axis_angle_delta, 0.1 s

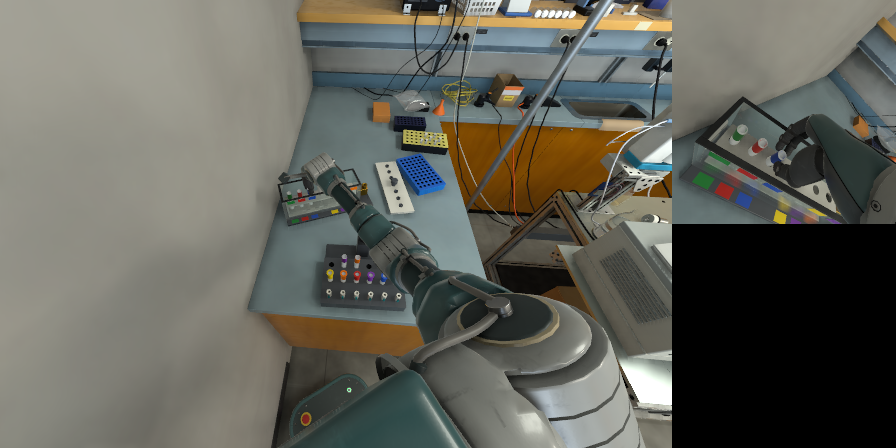R 713 -252 103, 7 1 -100, 98 -20 7, 14, tips 14 33 124, 24 63 125, 6 62 125, -10 43 56, -22 42 51. Base. Head -29 54. Camera 119 -39 743, 52 -28 -81, -48 -88 0

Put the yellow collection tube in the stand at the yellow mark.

position: -1.8 -0.4 3.2; rotation: 0.05 0.09 -0.99 1.0; gripper: 1.5; thumb: 0.0 -0.2 0.0; index: 0.0 -0.2 0.0; middle: 0.0 0.2 0.0; ring: 0.0 -0.1 0.2; little: 0.1 0.0 0.0
base: 0.0 0.0 0.0
